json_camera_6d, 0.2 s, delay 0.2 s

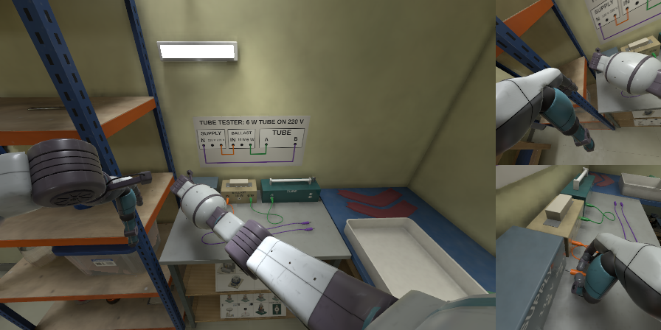R -201 221 1008, -15 57 81, 99 15 8, 0, tips 25 43 133, 28 69 136, 9 56 79. L -305 144 498, 0 86 52, 42 47 -78, 119, tips 21 14 152, 30 -130 154, 6 -130 154. Base. Head -25 31. Camera 743, 0 -86 -51
{"right": {"position": [-0.201, 0.221, 1.008], "rotation": [0.077, -0.809, 0.583, 0.985, 0.152, 0.081], "gripper": 0.000, "thumb": [0.025, 0.043, 0.133], "index": [0.028, 0.069, 0.136], "middle": [0.009, 0.056, 0.079]}, "left": {"position": [-0.305, 0.144, 0.498], "rotation": [0.909, -0.213, 0.357, 0.416, 0.469, -0.779], "gripper": 0.119, "thumb": [0.021, 0.014, 0.152], "index": [0.030, -0.130, 0.154], "middle": [0.006, -0.130, 0.154]}, "base": [0.000, 0.000, 0.000], "head": [-0.429, 0.541]}

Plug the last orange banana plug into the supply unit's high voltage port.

{"right": {"position": [-0.200, 0.222, 1.011], "rotation": [0.085, -0.806, 0.585, 0.984, 0.162, 0.080], "gripper": 0.000, "thumb": [0.026, 0.048, 0.131], "index": [0.028, 0.065, 0.134], "middle": [0.009, 0.056, 0.079]}, "left": {"position": [-0.305, 0.144, 0.498], "rotation": [0.909, -0.214, 0.357, 0.416, 0.469, -0.779], "gripper": 0.119, "thumb": [0.021, 0.014, 0.152], "index": [0.030, -0.130, 0.154], "middle": [0.006, -0.130, 0.154]}, "base": [0.000, 0.000, 0.000], "head": [-0.429, 0.541]}
